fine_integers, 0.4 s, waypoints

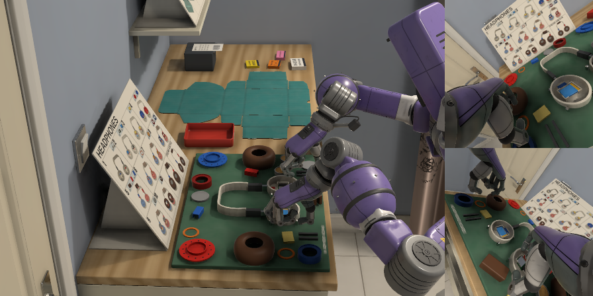R 471 -40 72, 2 -2 -100, 89 45 0, 29, tips 16 17 107, 16 77 108, 6 44 74, -10 40 66. L 504 189 75, 0 0 -100, -100 -4 0, 20, tips 16 -23 107, 17 -71 108, 6 -43 74, -10 -40 66. Base. Camera 537 1467 988, 8 -87 -48, -100 -8 -3
47085,-3974,7199,16317,26552,-154,2880,1647,1656,10669,1648,7693,10752,622,4380,7408,-997,3995,6609,50366,18858,7499,22639,-21765,23,1956,1642,-2263,10673,1693,-7101,10796,607,-4337,7415,-992,-4026,6591,0,0,0

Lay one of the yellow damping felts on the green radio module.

44725,-8705,7096,22293,22036,-51,2808,1636,1671,10653,1650,7701,10750,623,4381,7419,-994,3995,6619,50718,16167,4887,23159,-21197,-2,1946,1645,-2239,10682,1693,-7116,10802,610,-4345,7357,-990,-4026,6566,-1,8,0
